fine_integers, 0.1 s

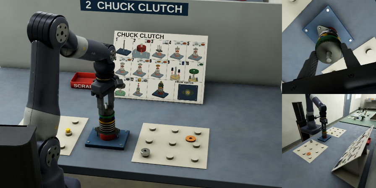R 419 -163 139, 0 0 -100, -87 49 0, 51. Base. Camera -1091 -385 1012, 88 5 -47, 6 -100 0
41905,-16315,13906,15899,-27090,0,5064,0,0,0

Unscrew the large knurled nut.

41907,-16355,13930,16145,-26941,-4,3874,0,-11,-3
